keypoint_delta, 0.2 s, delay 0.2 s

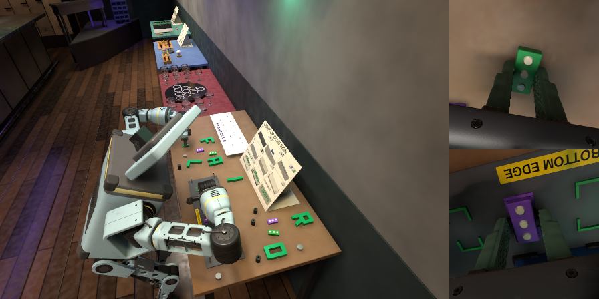R -91 992 720, -1 100 -1, -27 1 96, 33. L -284 1002 1324, -1 100 0, -16 0 99, 23. Base. Camera 1018, -1 62 78, 100 2 0

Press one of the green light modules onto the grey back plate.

R501496500497500504500500496 L502489496503500478496500523
